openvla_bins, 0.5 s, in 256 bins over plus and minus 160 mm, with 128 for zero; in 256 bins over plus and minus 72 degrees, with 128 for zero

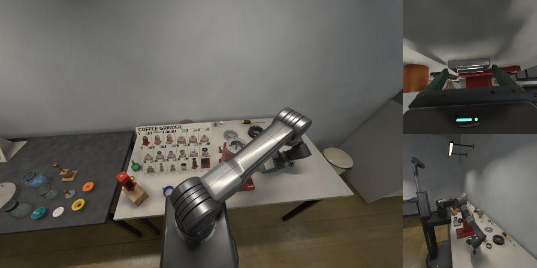R 381 188 910, -76 40 51, -8 73 -68, 104. Base. Camera 816, 0 -69 -73

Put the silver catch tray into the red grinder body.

123 130 131 128 129 129 248 128 128 128
